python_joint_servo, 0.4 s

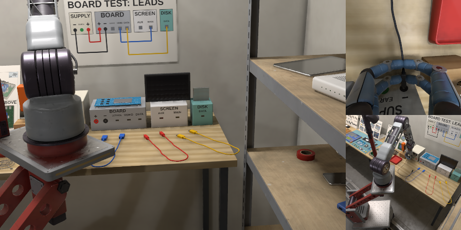R joints -59 55 99 14 25 -91, 491 508 839, -8 7 -99, -73 67 11, 0, tips 18 -6 129, 18 6 129, -18 12 130, -18 -11 131. Torso joints 518. Base. Camera -304 -957 1437, 68 66 -33, 69 -72 -3
arm.servo_j([-1.034, 0.958, 1.731, 0.243, 0.444, -1.586])
arm.gripper.move(0.000)
arm.move_thumb(0.018, -0.006, 0.129)
arm.move_index(0.018, 0.006, 0.129)
arm.move_middle(-0.018, 0.012, 0.130)
arm.move_ring(-0.018, -0.011, 0.131)
torso.move(0.518)
base.move(0.000, 0.000, 0.000)

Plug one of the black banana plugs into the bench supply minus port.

arm.servo_j([-1.032, 0.962, 1.720, 0.239, 0.451, -1.584])
arm.move_thumb(0.018, 0.007, 0.119)
arm.move_index(0.018, -0.014, 0.113)
arm.move_middle(-0.018, -0.013, 0.113)
arm.move_ring(-0.018, 0.014, 0.112)
